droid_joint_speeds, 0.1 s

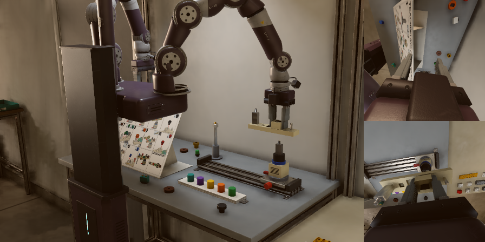R joints 44 22 34 96 1 28 134, 329 -444 246, 0 1 -100, 3 -100 -1, 38. L joints 14 -4 30 127 0 27 71, 296 244 322, 0 0 -100, 100 -8 0, 62. Torso joints 911. Base. Camera -906 -1213 623, 68 69 -24, 71 -71 -3

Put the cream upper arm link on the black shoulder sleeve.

[0.04, 0.14, 0.05, -0.08, 0.00, -0.13, -0.01, 0.71, 0.00, -0.01, 0.00, 0.01, 0.00, 0.00, 0.00, 0.34, 0.000, 0.000, 0.000, 0.00]
